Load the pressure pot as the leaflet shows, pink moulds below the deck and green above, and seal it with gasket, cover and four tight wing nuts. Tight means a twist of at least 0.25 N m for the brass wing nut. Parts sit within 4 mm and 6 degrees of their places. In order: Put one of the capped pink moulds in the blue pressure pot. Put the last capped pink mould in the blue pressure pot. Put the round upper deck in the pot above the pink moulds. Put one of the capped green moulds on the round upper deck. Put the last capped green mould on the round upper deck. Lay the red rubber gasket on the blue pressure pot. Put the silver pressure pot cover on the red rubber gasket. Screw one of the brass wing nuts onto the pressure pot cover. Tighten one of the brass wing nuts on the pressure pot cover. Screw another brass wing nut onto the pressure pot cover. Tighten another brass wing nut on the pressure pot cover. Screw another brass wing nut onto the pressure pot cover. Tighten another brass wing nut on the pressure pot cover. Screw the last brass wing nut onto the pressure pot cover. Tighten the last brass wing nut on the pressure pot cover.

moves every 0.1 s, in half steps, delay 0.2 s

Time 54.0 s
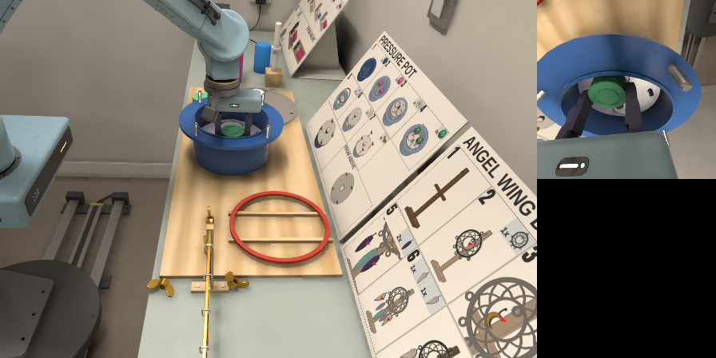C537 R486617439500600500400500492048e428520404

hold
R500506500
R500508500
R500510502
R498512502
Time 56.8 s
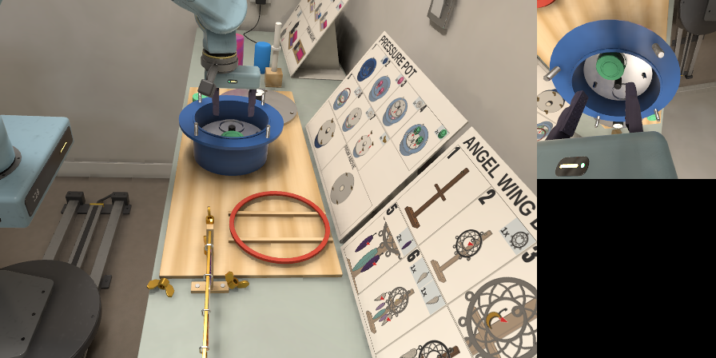C537 R485605440500600500400500492059e421514405

R474492584
R469500591
R467500591
R469498591
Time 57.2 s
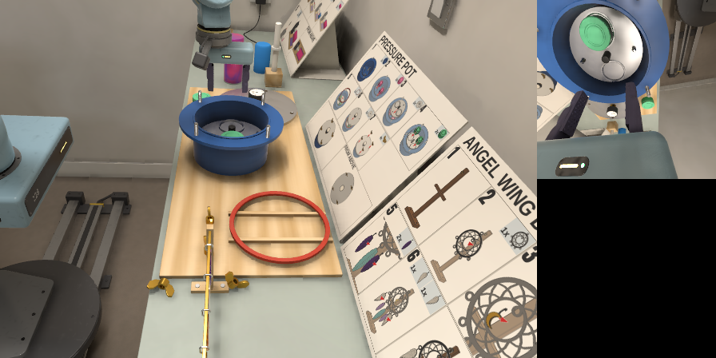C537 R480598455500600500400500492059e420511413

R471498591e511506542
R469502595
R469508593
R467516591
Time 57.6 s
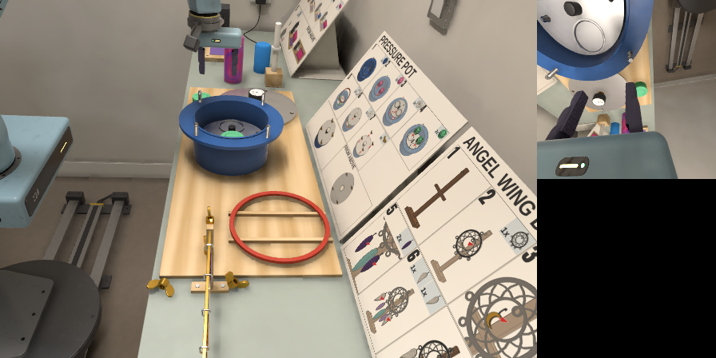C537 R473597475500600500400500492059e421511423

R468526583
R469538573
R475546564
R480554550
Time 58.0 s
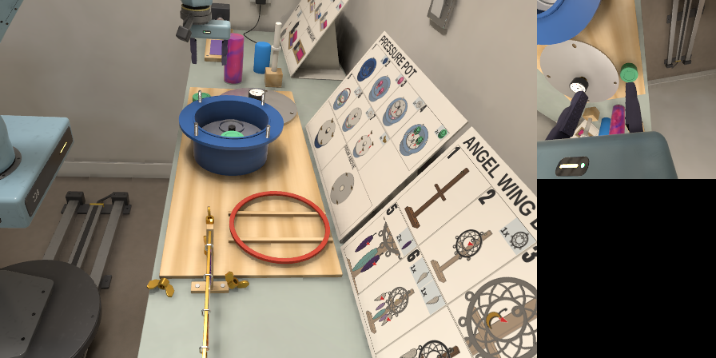C537 R466601494500600500400500492059e424514434

R488558537
R491558523
R497558512
R500550504e525526507
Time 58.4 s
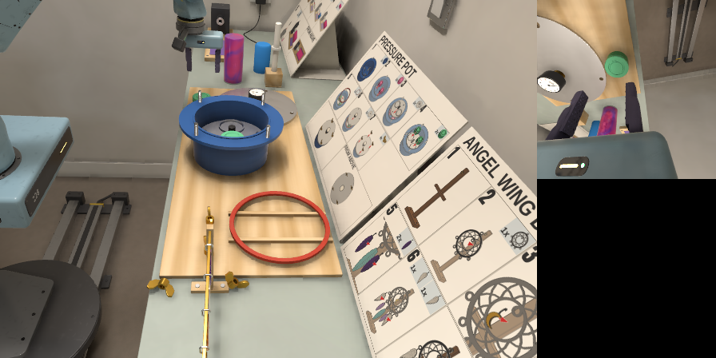C537 R461610505500600500400500492059e429520443

R500540502e520522504
R500528500
R500516500
R500508498
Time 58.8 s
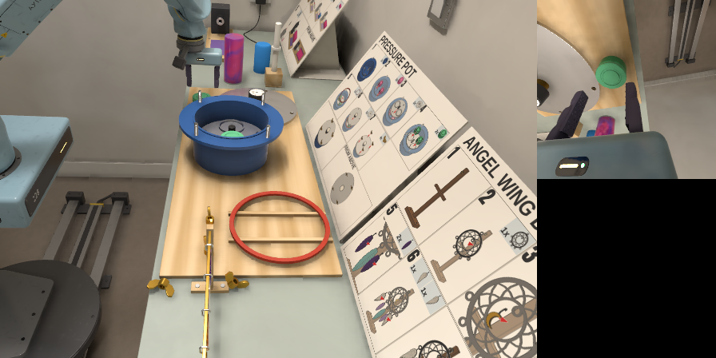C537 R461622507500600500400500492059e434525446

hold
hold
hold
R500502500
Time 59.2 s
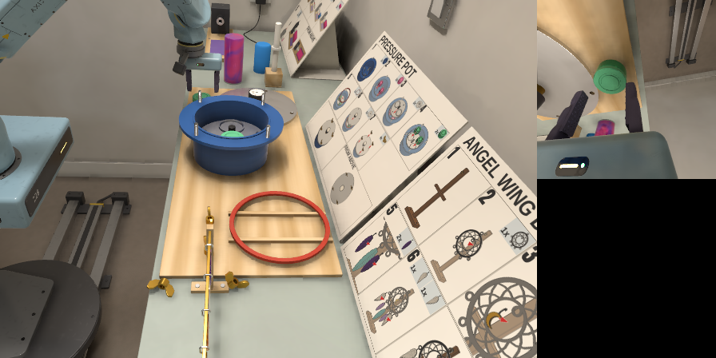C537 R461625507500600500400500492059e435526447

R500506500
R500510500
R500514500
R500518500
R500522500
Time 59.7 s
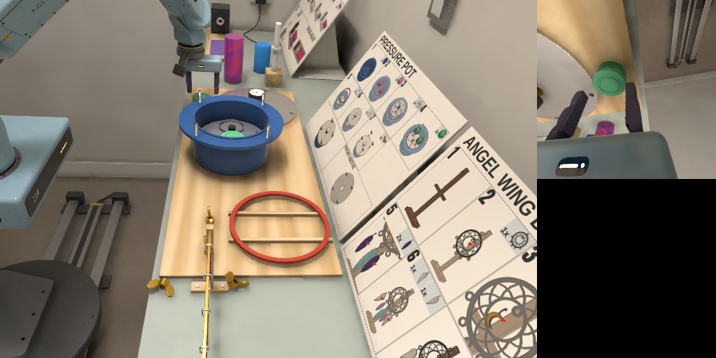C537 R461627507500600500400500492059e435527447

R500520500
R500518502
R500512502
R500506500
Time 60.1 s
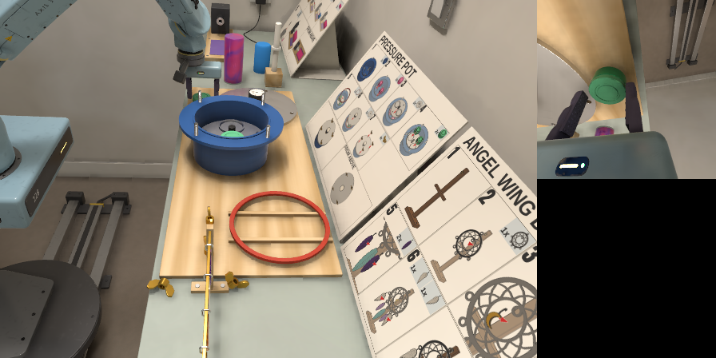C537 R461631507500600500400500492059e436529448

R500502500
hold
hold
hold
R500500500500500500460
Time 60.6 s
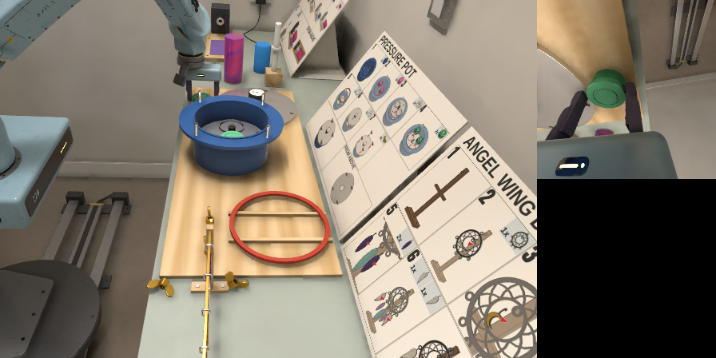C537 R461633507500600500400500492059e437530449

R500500500500500500460
R500500500500500500460
R500500500500500500460
R500500500500500500490
R500500500500500500490
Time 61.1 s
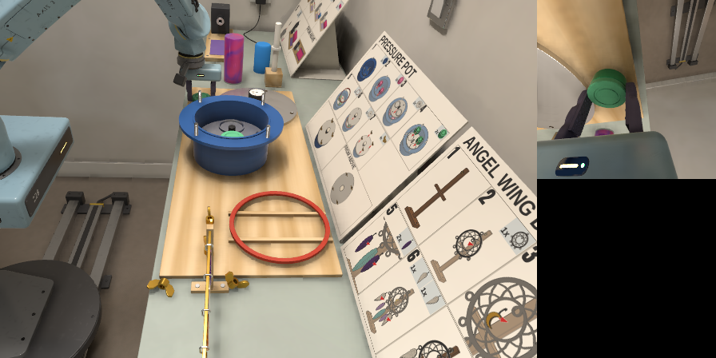C537 R461633507500600500400500492049e437530449

R500500500500500500490
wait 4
R500492500
R500482500
R500468500
R500456500
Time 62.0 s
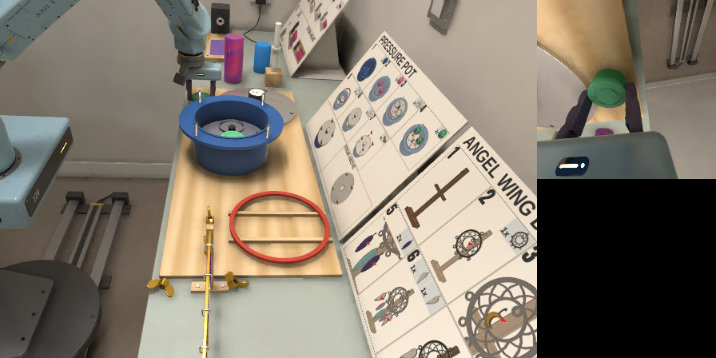C537 R461632507500600500400500492049e437530449

R500444498
R503434492
R508430483
R513430473
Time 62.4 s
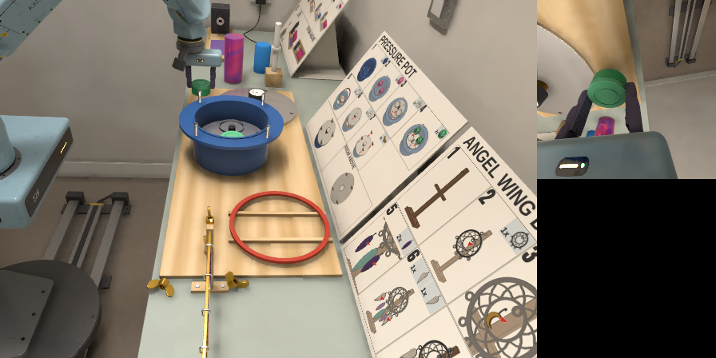C537 R461621507500600500400500492049e433525446

R517434460
R520436450
R523444440e479476451
R528454435
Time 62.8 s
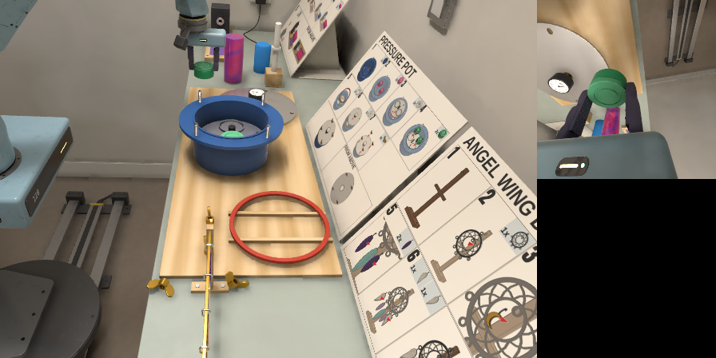C537 R464606500500600500400500492049e427517440

R532468429
R534478427
R539488424
R541494424
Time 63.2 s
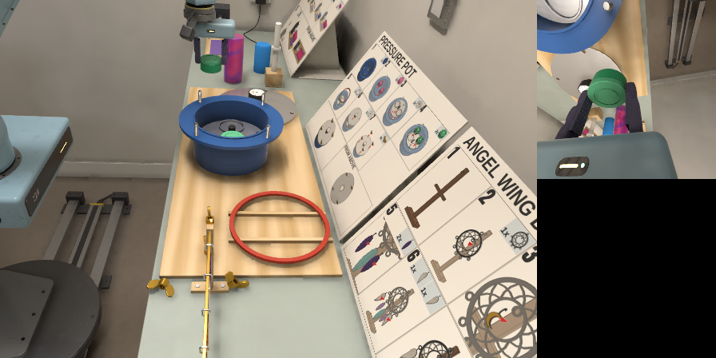C537 R469598488500600500400500492049e423513429

R541500424
R536506430
R531514441
R523522456
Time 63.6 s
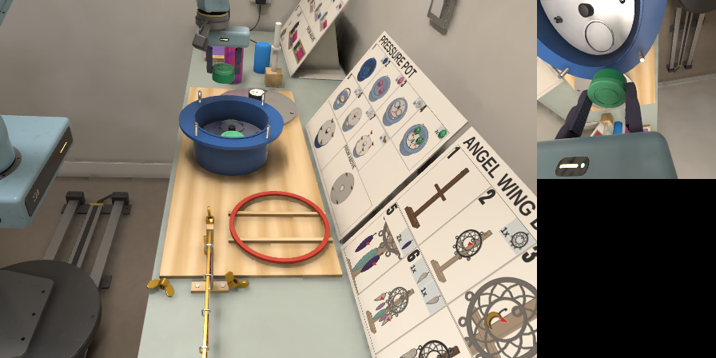C537 R479596469500600500400500492049e422513421

R515530474
R508536483
R503540492
R500542498e519518492
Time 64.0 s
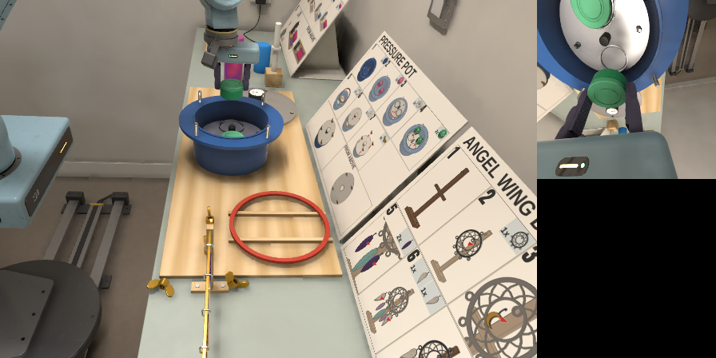C537 R484602461500600500400500492049e425515416

R500542502
R500540500
R500534502
R500528500
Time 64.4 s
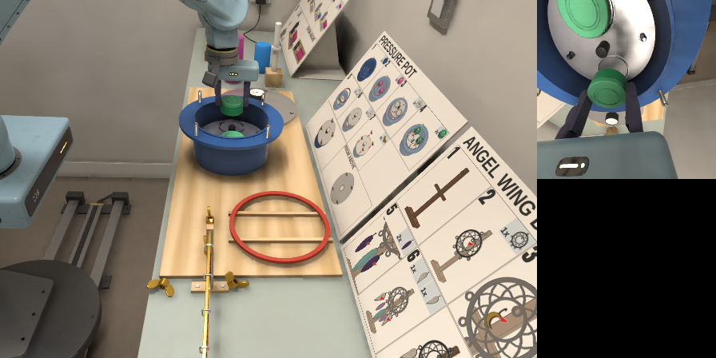C537 R484611460500600500400500492049e429519415

R500518500
R500512500
hold
hold
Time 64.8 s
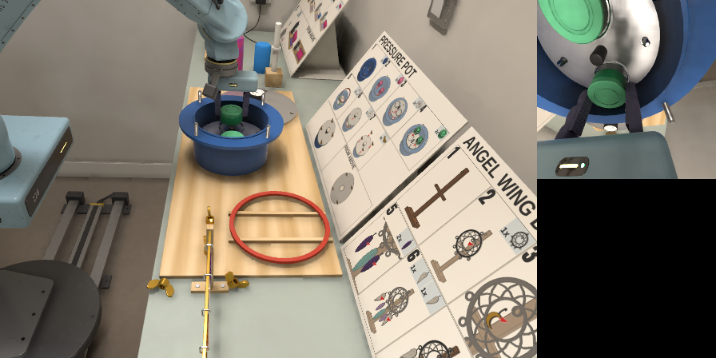C537 R484616461500600500400500492049e432521415

hold
R500500500
R502502500
R502506502
R500508502
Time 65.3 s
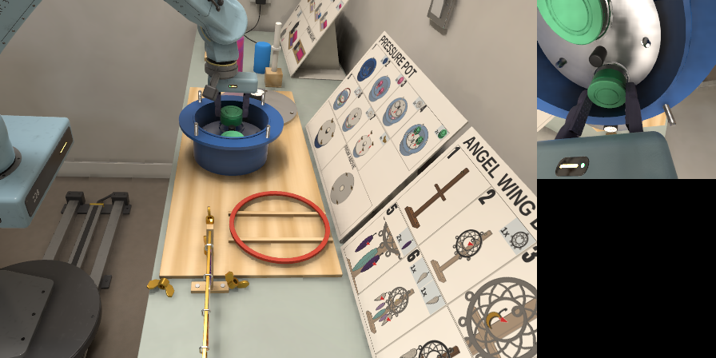C537 R484617460500600500400500492049e432521416

R498510502
R498512500
R500512500
R498510500
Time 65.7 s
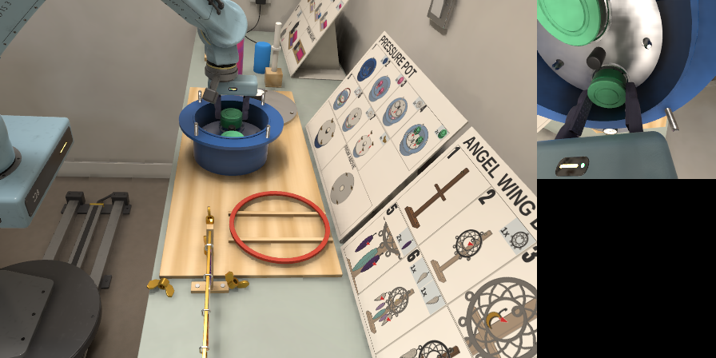C537 R484619461500600500400500492049e433522416

R498506500
R500504500
hold
hold
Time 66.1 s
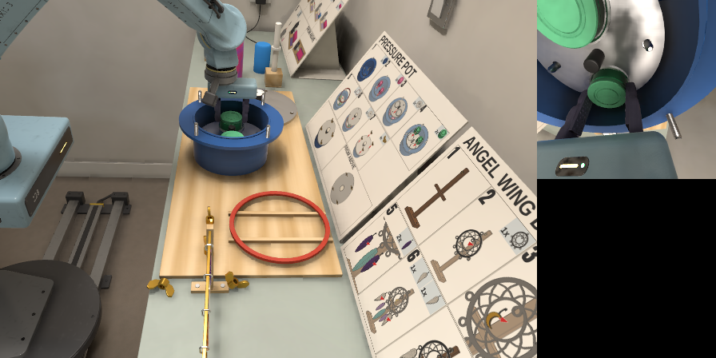C537 R484620461500600500400500492049e433523416

hold
hold
R500500498500500500514
R500500498500500500508
R500500500
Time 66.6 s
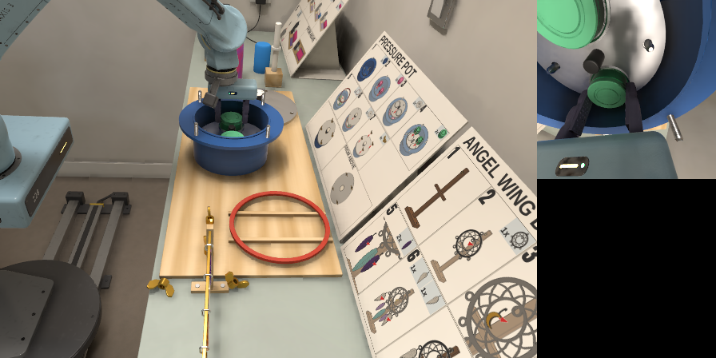C537 R484621461500600500400500492049e434523416

hold
hold
hold
R498496500
R498492500
